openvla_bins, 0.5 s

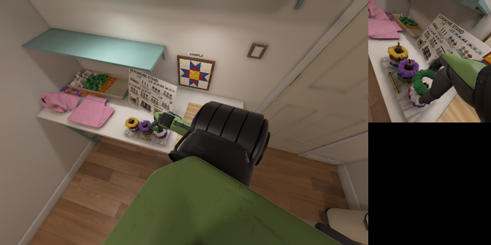R -168 14 786, -22 55 81, -31 -83 47, 81, tips 15 -1 125, 24 94 126, 6 95 126, -10 42 56. Base. Head -58 60. Camera 1611, 0 -50 -87

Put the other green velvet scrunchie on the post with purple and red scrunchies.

128 145 159 128 125 121 174 128 128 128 128 128 128 128 128 128 128 128 128 128 128 128 128 128
